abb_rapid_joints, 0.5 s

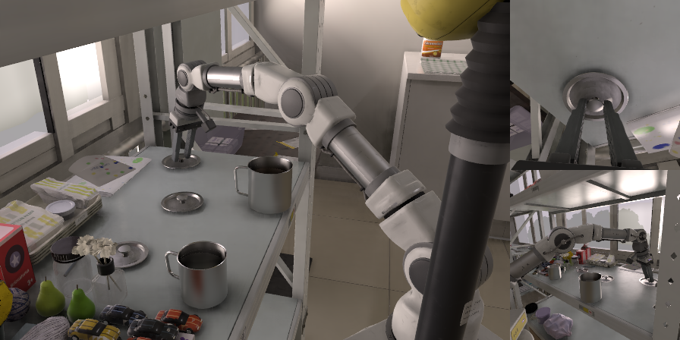R joints -10 52 7 45 -7 62 6, 733 160 23, 34 6 -94, -17 99 0, 26. Torso joints 150. Camera -330 539 485, 79 -45 -41, -49 -87 0
MoveAbsJ [-10.4,52.0,6.5,45.4,-7.0,62.4,5.8], vmax, fine, tool0;
g_MoveTo 25.7;
Set_torso [149.8];

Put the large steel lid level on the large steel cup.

MoveAbsJ [-9.8,49.6,7.3,46.5,-6.7,63.8,3.7], vmax, fine, tool0;
g_MoveTo 0.0;
